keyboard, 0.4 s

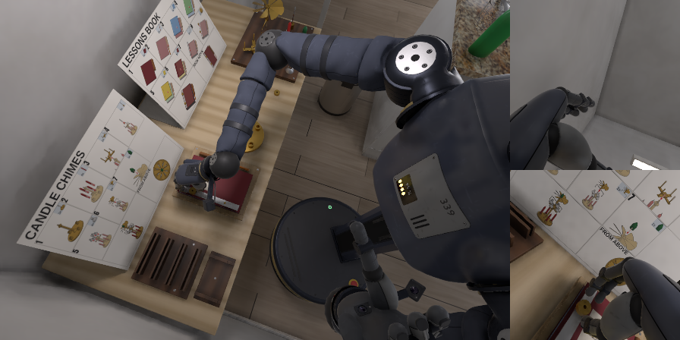R -146 826 263, -1 100 -1, -99 -1 16, 25, tips 14 26 124, 25 66 126, 6 64 125, -10 42 56, -22 42 51. L 143 278 11, -30 -70 65, -11 70 70, 96, tips 15 12 123, 21 -106 124, 4 -106 125, -13 -107 122, -28 -104 102. Camera 898, 5 93 37, 100 -6 0

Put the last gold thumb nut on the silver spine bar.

R> d82 r8 w41 k2 e2 j9 z9 index 0 1 0 middle 1 3 0 ring 0 0 4 little 1 -1 4
